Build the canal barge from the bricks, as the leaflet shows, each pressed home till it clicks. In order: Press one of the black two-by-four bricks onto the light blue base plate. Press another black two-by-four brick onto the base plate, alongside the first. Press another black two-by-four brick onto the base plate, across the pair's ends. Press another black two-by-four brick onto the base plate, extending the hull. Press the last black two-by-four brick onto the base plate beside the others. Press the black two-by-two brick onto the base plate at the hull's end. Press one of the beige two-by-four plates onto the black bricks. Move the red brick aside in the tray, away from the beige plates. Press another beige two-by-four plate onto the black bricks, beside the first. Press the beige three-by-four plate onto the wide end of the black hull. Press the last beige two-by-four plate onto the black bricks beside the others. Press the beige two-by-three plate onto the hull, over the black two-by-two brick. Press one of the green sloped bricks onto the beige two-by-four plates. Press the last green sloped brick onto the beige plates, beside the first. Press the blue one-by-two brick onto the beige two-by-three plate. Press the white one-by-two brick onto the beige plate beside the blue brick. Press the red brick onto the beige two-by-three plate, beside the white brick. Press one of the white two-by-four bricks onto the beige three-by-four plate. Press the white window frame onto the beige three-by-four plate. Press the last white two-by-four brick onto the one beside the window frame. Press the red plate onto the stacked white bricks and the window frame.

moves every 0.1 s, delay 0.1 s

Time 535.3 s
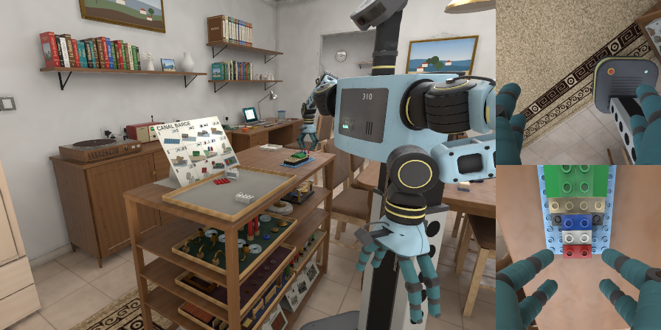C515 R585584648500600500424500565047t518468631i519531631m481531631r481469631e589495576 L567583357503600498471502596112t519566631i519434631m481434631r481566631e633510335

hold
Rt500505500i500496500m500495500r500505500
hold
Rt500505500i500496500m500495500
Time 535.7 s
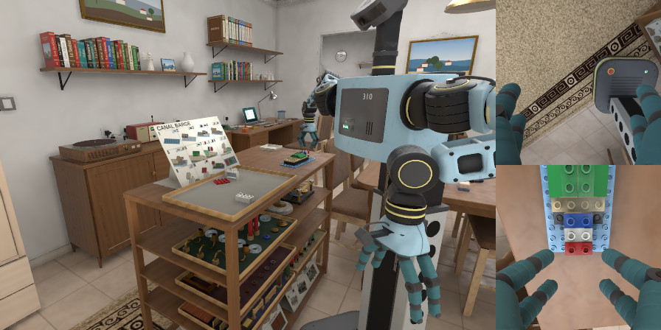C515 R585583648499600500424499565046t518469631i519531631m481530631r481470631e589494576 L567583357503600498471502596112t519566631i519434631m481434631r481566631e633510335

Rt500505500i500496500m500495500r500505500
Rt500505500i500496500m500495500r500505500
Rt500505500i500496500m500495500
Rt500505500i500496500m500495500r500504500
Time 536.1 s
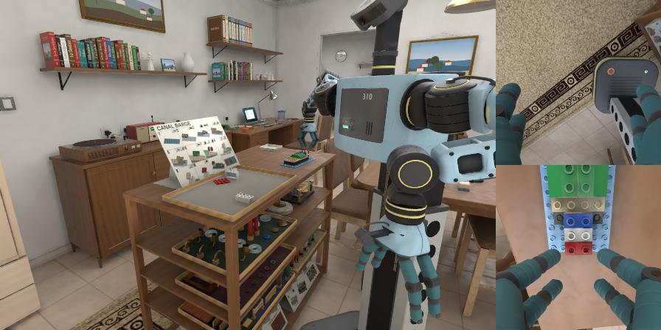C515 R585583647499600500424499565034t518476631i519526631m481524631r481476631e589494576 L567583357503600498471502596112t519566631i519434631m481434631r481566631e633510335

Rt500505500i500496500m500495500r500504500
Rt500505500i500496500m500495500r500504500
Rt500505500i500496500m500495500r500504500
Rt500505500i500496500m500495500r500504500
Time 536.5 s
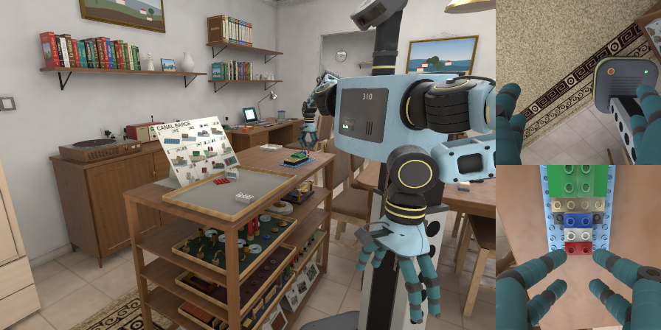C515 R585583648499600500424499565024t518482631i519522631m481519631r481480631e589494576 L567583357503600498471502596112t519566631i519434631m481434631r481566631e633510335

Rt500505500i500496500m500495500r500504500
Rt500505500i500499500m500495500r500504500
Rt500505500i500502500m500495500r500504500
Rt500505500m500495500r500504500
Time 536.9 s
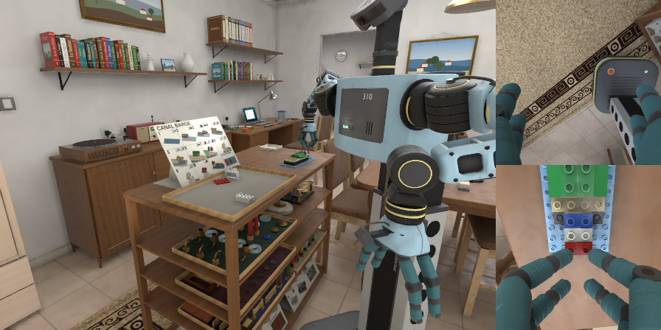C515 R585583648499600500424499565014t518488631i519518631m481513631r481484631e589494576 L567583357503600498471502596112t519566631i519434631m481434631r481566631e633510335

Rt500505500m500495500r500504500
Rt500505500m500495500r500499500
Rt500502500m500497500r500499500
Rt500505497i500490498m500491496r500509497
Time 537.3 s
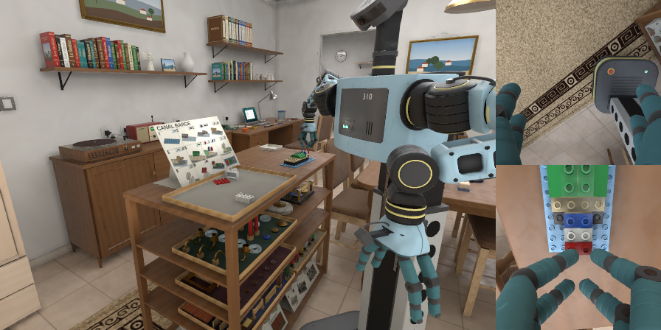C515 R585583648499600500424499565010t518494631i519520631m481508631r481488631e589494576 L567583357503600498471502596112t519566631i519434631m481434631r481566631e633510335

Rt500501500i500496500m500498500r500504500
Ri500497501r500504501
Ri500498501m500500501r500503501
Ri500497500r500505500
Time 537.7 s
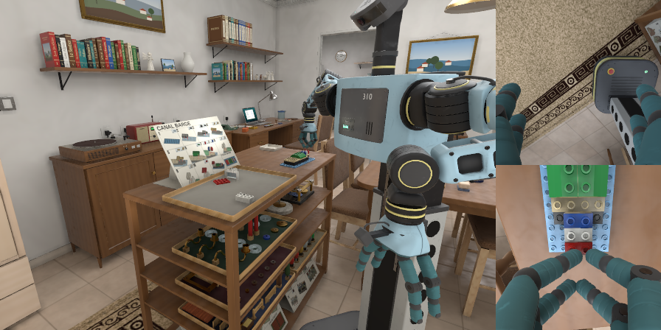C515 R585583648499600500424499565003t518496631i519515630m481505631r481490631e589494576 L567583357503600498471502596112t519566631i519434631m481434631r481566631e633510335

Ri500495500r500505500
Ri500496500
Ri500496500
Ri500496500
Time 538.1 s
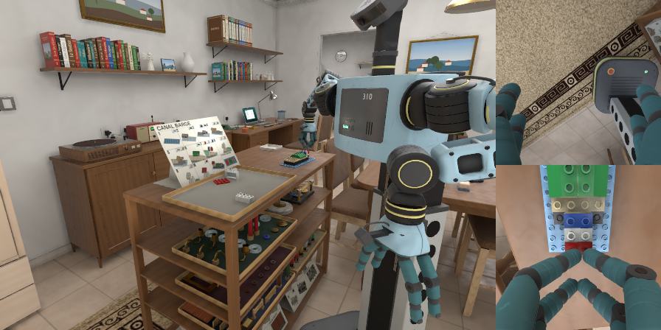C515 R585583648499600500424499565000t518496631i519512631m481506632r481493632e589494576 L567583357503600498471502596112t519566631i519434631m481434631r481566631e633510335

Ri500495500
Ri500495500
Ri500495500
Rt500508496i500489494m500486493r500515493
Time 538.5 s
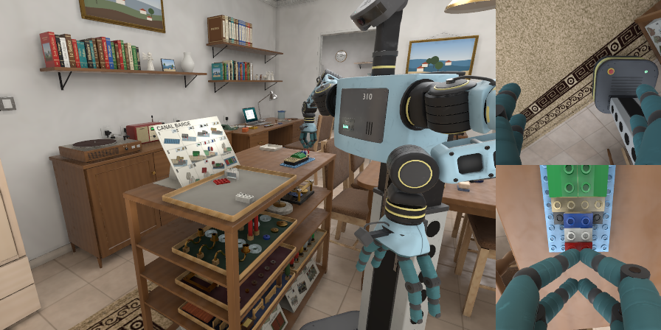C515 R585583648499600500424499565000t518495632i519508632m481506632r481493632e589494576 L567583357503600498471502596112t519566631i519434631m481434631r481566631e633510335

Rt500514492i500481489m500478488r500523487
Rt500519489i500475483m500472482r500529481
Rt500522486i500469478m500466475r500534475
Rm500467476
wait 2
R500502494
R500505494
R500508494
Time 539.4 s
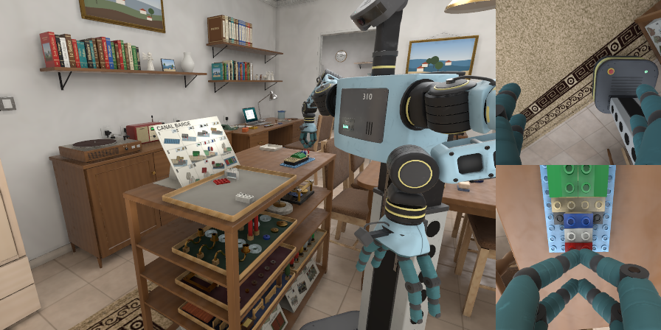C515 R585583647499600500424499565000t518497630i519506630m481505631r481495631e589494576 L567583357503600498471502596112t519566631i519434631m481434631r481566631e633510335

R500509495
R499509495
R499509495
R499510495
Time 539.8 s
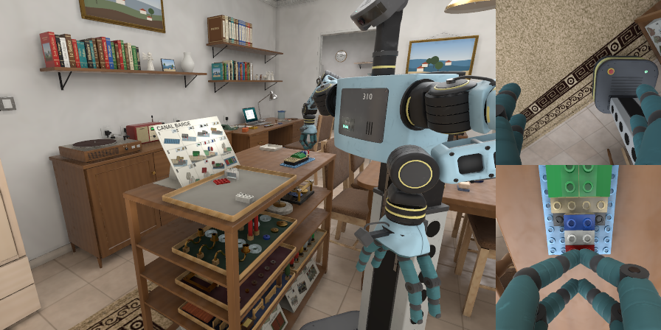C515 R585586647499600500424499565000t518497630i519506630m481505631r481495631e590496576 L567583356503600499471502596112t519566631i519434631m481434631r481566631e633510335

R499510495
R499511495500500499500
R499513496
hold
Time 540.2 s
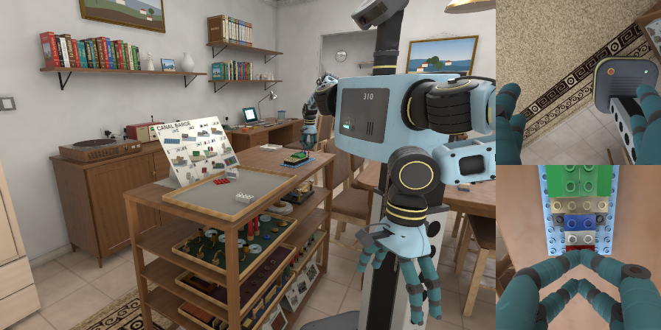C515 R586586647498600500424499565000t518497629i519507630m481505631r481495631e589497576 L567583356503600499471502596112t519566631i519434631m481434631r481566631e633510335

R498514496i500469480
hold
R498515496
hold
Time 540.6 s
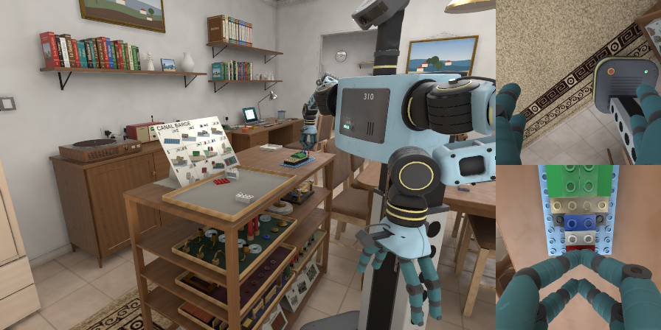C515 R586586647498600500424498565000t518498629i519507629m481505631r481495631e589498577 L567583356503600499471502596112t519566631i519434631m481434631r481566631e633510335

hold
hold
Rt501520488
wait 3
R498502497
R498501496
R498494496
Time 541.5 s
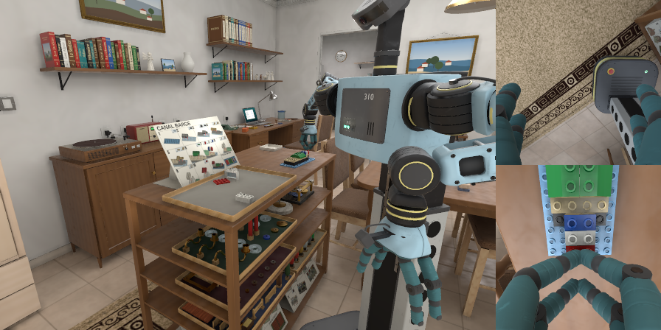C515 R586586647498600500424498565000t518498629i519507629m481505631r481495631e589498577 L567583356503600499471502596112t519566631i519434631m481434631r481566631e633510335

R497488495t500520488
R498485495501497499500
R499486493501493500500i500469479
R497488492501486500500
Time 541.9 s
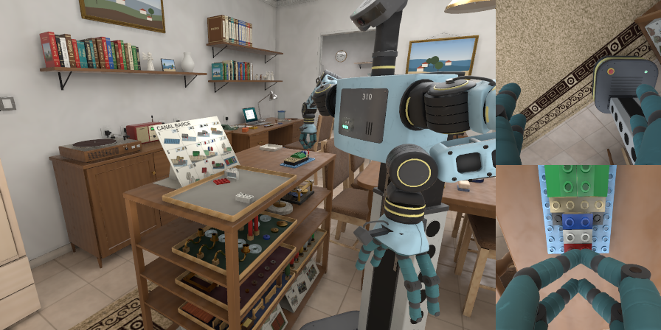C515 R585584648499600500423500564000t519498629i519507630m481505631r481495631e589494576 L566583357503600498471503596112t519566631i519434631m481434631r481566631e633510335

R495491491500482500500
R490491490500478500500
R486492487500477500500
R482491483500476500500
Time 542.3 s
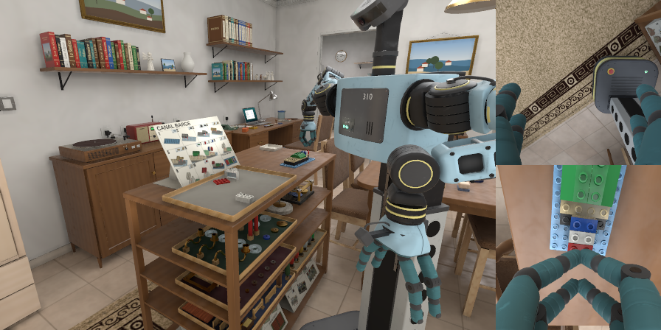C515 R584580646499600500413499550000t518498629i519507630m481505631r481495631e590491575 L567583357503600498471502596112t519566631i519434631m481434631r481566631e633510335

R479491479500476500500
R474492474500476500500
R471492470500476500500
R467493466500476500500e504489493
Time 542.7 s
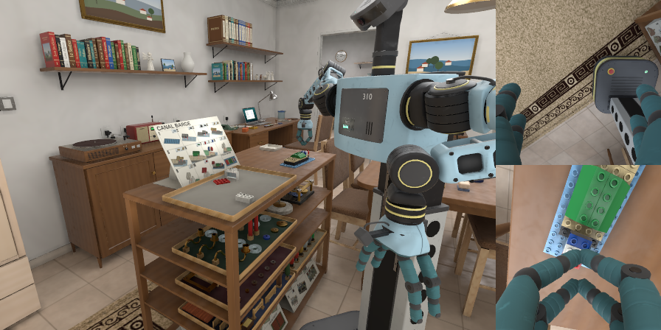C515 R578577641499600501403499526000t518498629i519507630m481505631r481495631e591485572 L567583357503600498471502596112t519566631i519434631m481434631r481566631e633510335

R465493463500476501500
R462493460500477501500
R460493456499477500500t500518490i500472482m500470479r500531479
R459495453499476500500
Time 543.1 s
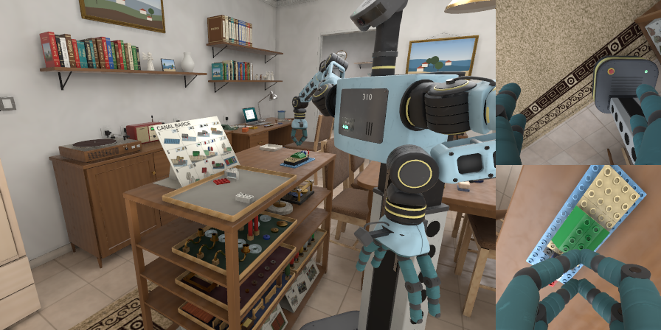C515 R568575631499600501400499500000t518498629i519507630m481505631r481495631e592478568 L567583357503600498471502596112t519566631i519434631m481434631r481566631e633510335

R460497451499476500500t500519489i500471481m500469478r500532478
R460498450499476501500t500513493i500477487m500477485r500524485e499491495
R460498449499476501500t500501498i500492496m500493495r500508495
R461498448499476500500t500489501i500506500m500508499r500492499
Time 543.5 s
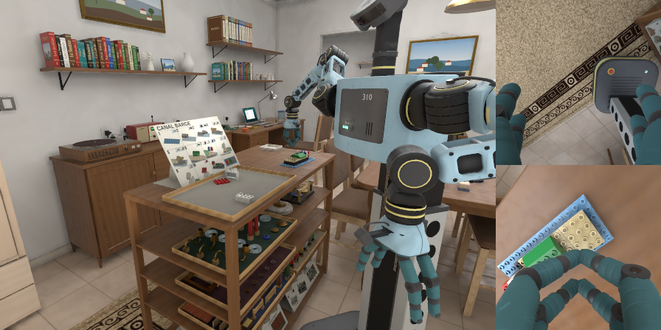C515 R554573615499600500404499472000t518497630i519507630m481505631r481495632e589470564 L567583357503600498471502596112t519566631i519434631m481434631r481566631e633510335

R461498447500476500500t500492501i500504501m500506500r500494500e496494497
R463499447500476500500t500489501i500510501m500511500r500489500
R464499447500476500500t500494501i500507501m500507501r500493500
R466500447499476500500t500492500i500509500m500509500r500491500
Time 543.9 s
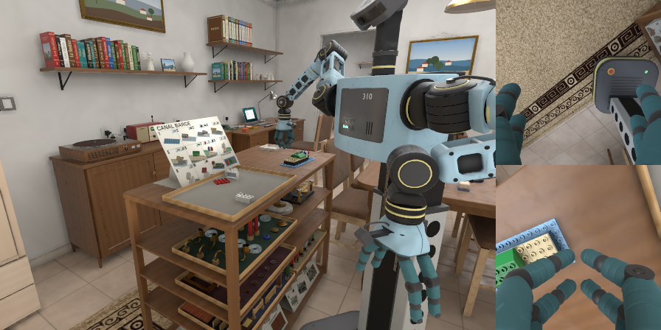C515 R544573601499600500413500450007t518488631i519511631m481511631r481489631e587467562 L567583357503600498471502596112t519566631i519434631m481434631r481566631e633509335

R467500445499476500500
R467501444499476501500t500493500i500507500m500507500r500493500
R467501444499477501500t500495500i500505500m500506500r500494500e491502503
R467502444499477501500t500494500i500506500m500506500r500494500
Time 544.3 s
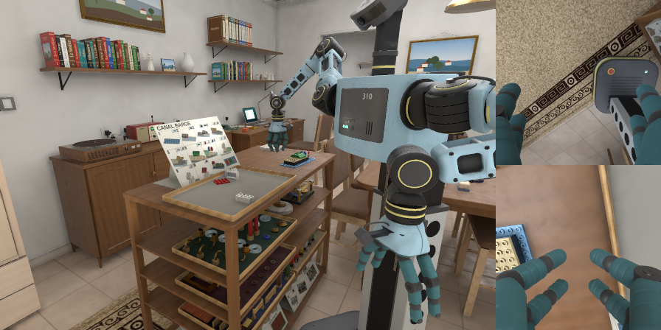C515 R533573585499600500429500430024t518480631i519520631m481520631r481480631e583464560 L567583357503600498471502596112t519566631i519434631m481434631r481566631e633509335

R468502443499476500500t500495500i500506500m500506500r500494500
R470503443499476500500t500495500i500506500m500506500r500495500e489511511
R470503443500476500500t500495500i500506500m500506500r500494500e490516516
R471504443500476501500t500495500i500505500m500505500r500495500
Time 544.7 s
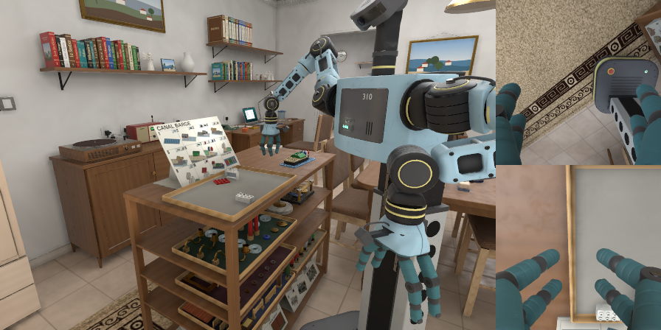C515 R524573568499600500449499414038t518473631i519527631m481527631r481473631e577465561 L567583357503600498471502596112t519566631i519434631m481434631r481566631e633510335

R472504443500476501500t500495500i500505500m500505500r500494500
R473504442499476500500t500495500i500505500m500505500r500495500
R473504441499476500500t500495500i500506500m500506500r500494500
R473505439499476500500t500495500i500505500m500505500r500495500
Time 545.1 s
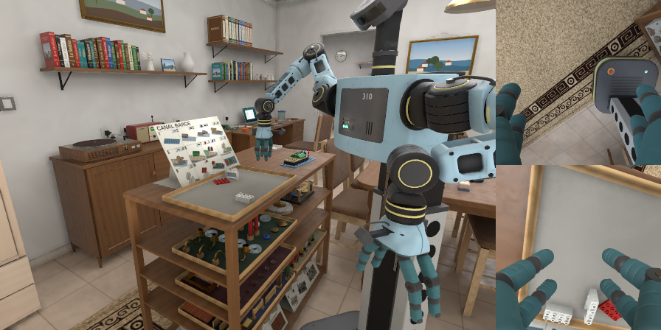C515 R515574551499600500473500404049t518467631i519532631m481532631r481467631e569470566 L567583357503600498471502596112t519566631i519434631m481434631r481566631e633509335

R473505438499476500500t500495500i500506500m500506500r500494500
R472506437499476500500t500495500i500505500m500505500r500495500
R472508437499476500500t500495500i500506500m500506500r500495500
R476508444499479501500t500495500i500505500m500505500r500495500
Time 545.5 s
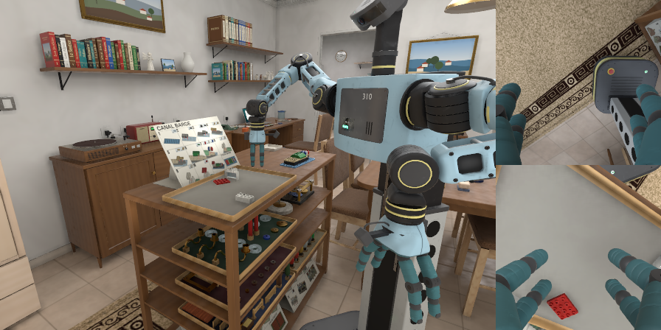C515 R507574532500600500499500400061t518461631i519538631m481538631r481461631e555480570 L567583357503600498471502596112t519566631i519434631m481434631r481566631e633509335

R480508453499483501500t500497500e473548506
R483507462499487501500e479531500
R484506468500489501500t500498500i500502500m500502500r500498500
R484506465500486501500
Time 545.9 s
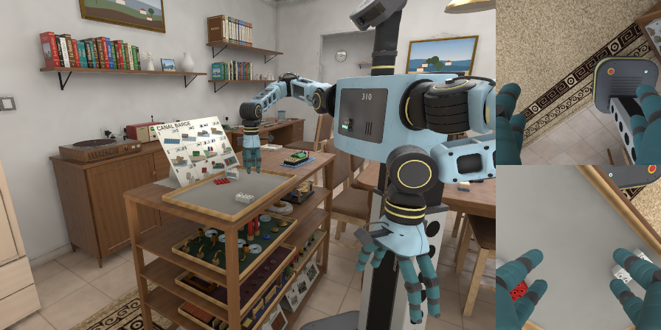C515 R501576517500600499521499402070t518457631i519543631m481543631r481457631e541498571 L567583357503600498471502596112t519566631i519434631m481434631r481566631e633510335

R483508459500482500500
R483509455500479500500r500499500
R484510455500477500500
R487512459499476500500
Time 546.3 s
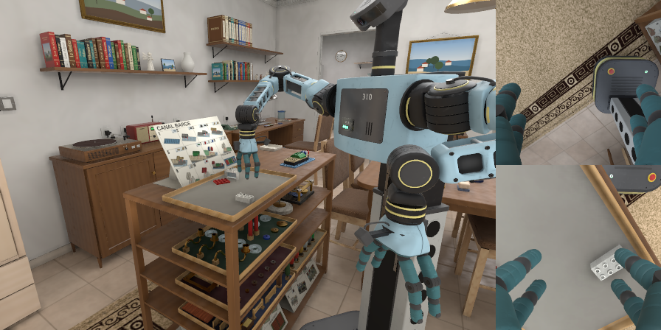C515 R497578507500600500537500407072t518455631i519544631m481544631r481456631e531489562 L567583357503600498471502596112t519566631i519434631m481434631r481566631e633510335

R489513463499476500500
R491513468498476500500
R492513473499476501500
R494512480499476501500
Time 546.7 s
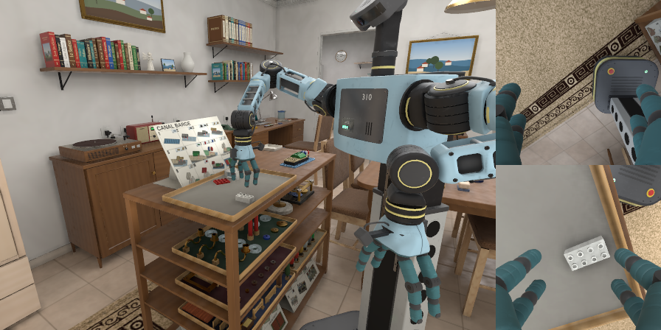C515 R494582495501600500559499419073t518455631i519544631m481544631r481456631e521486550 L567583357503600498471502596112t519566631i519434631m481434631r481566631e633510335

R495512485499476501500
R496511491499479500500e499507504
R497509494500483500500
R498507497500489500500
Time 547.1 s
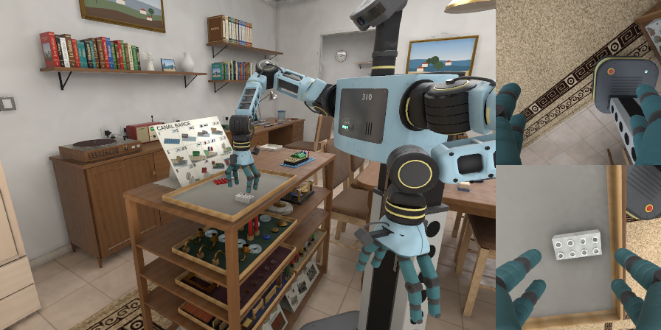C515 R493585490501600499578499437073t518455631i519544631m481544631r481456631e517487544 L567583357503600498471502596112t519566631i519434631m481434631r481566631e633510335

hold
hold
hold
hold
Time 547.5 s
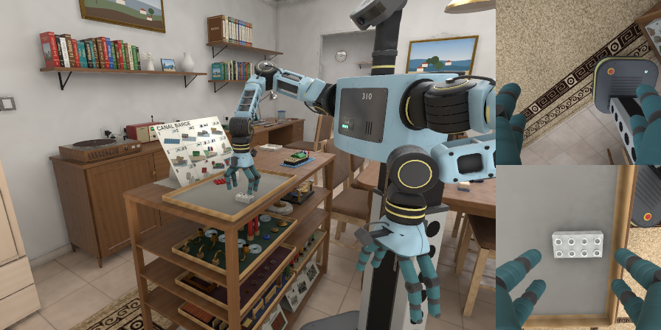C515 R492587490501600499583499445073t518455631i519544631m481544631r481456631e516488544 L567583357503600498471502596112t519566631i519434631m481434631r481566631e633509335

hold
hold
R498502499
hold
hold
R498502499
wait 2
R498502498
R498504497
R497507497
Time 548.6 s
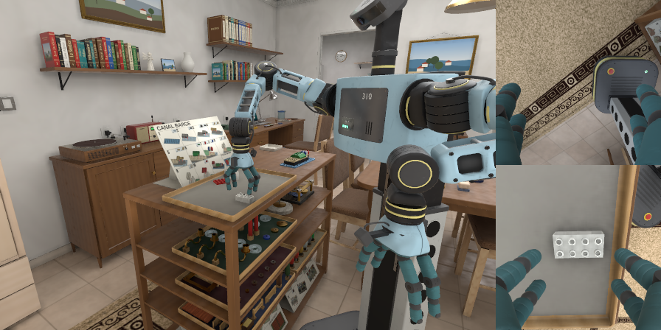C515 R492587490501600499583499445073t518455631i519544631m481544631r481456631e516488544 L567583357503600498471502596112t519566631i519434631m481434631r481566631e633509335

R497511497501499500500
R498514498
R498515498
R498516498
